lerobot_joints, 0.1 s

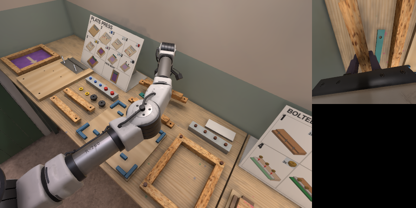R joints 17 98 -94 51 -82 91 -69, 913 95 73, 1 0 -100, -98 -21 -1, 30. Torso joints 605. Base. Camera 390 -248 644, 55 39 -74, 65 -76 8
{"j1.pos": 17.4, "j2.pos": 97.6, "j3.pos": -94.0, "j4.pos": 50.8, "j5.pos": -81.8, "j6.pos": 91.4, "j7.pos": -68.7, "grip.pos": 27, "t1.pos": 605.0, "forward.pos": 0.0, "left.pos": 0.0, "turn_left.pos": 0.0}

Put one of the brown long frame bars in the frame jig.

{"j1.pos": 24.7, "j2.pos": 99.5, "j3.pos": -92.5, "j4.pos": 65.9, "j5.pos": -80.2, "j6.pos": 91.7, "j7.pos": -58.3, "grip.pos": 0, "t1.pos": 605.0, "forward.pos": -0.2, "left.pos": 0.0, "turn_left.pos": 0.0}
